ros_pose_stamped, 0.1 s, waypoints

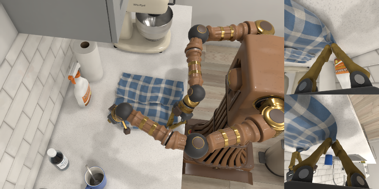R 417 235 47, 38 37 -84, -59 80 8, 2. L 690 226 48, 36 -29 -89, 59 81 -2, 1. Camera 487 723 1118, 7 -51 -86, -99 -14 0
right_pose: {position: {x: 0.4174, y: 0.2350, z: 0.0474}, orientation: {x: -0.291, y: 0.915, z: 0.124, w: 0.250}}
right_gripper: {position: 0.0016}
left_pose: {position: {x: 0.6902, y: 0.2263, z: 0.0477}, orientation: {x: 0.300, y: 0.924, z: -0.084, w: 0.221}}
left_gripper: {position: 0.0007}

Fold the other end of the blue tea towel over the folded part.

right_pose: {position: {x: 0.4154, y: 0.2097, z: 0.0728}, orientation: {x: -0.235, y: 0.933, z: 0.135, w: 0.238}}
right_gripper: {position: 0.0018}
left_pose: {position: {x: 0.6892, y: 0.2008, z: 0.0723}, orientation: {x: 0.246, y: 0.940, z: -0.079, w: 0.222}}
left_gripper: {position: 0.0016}
